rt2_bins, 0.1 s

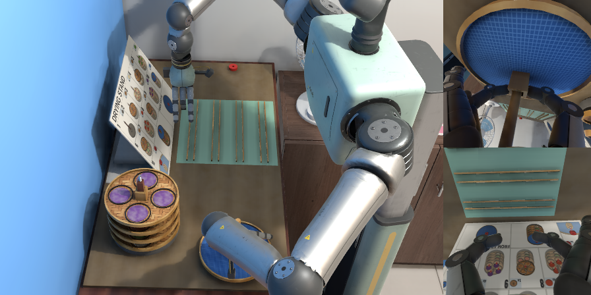R 423 -394 160, -2 1 -100, 13 99 0, 47, tips 0 -33 129, 23 102 129, 0 31 131, -23 103 129. L 339 104 52, -27 -44 -85, 95 -27 -16, 26, tips 0 24 129, 23 -91 138, 0 -19 130, -23 -89 140. Camera 559 983 1332, -13 -69 -71, -99 16 2

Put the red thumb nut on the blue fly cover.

0 116 114 119 127 127 136 159 128 128 128 128 128 128 128 128 128 128 128 128 128 128 135 128 128 128 233 128 128 128 128 130 129 128 128 128 128 128 128
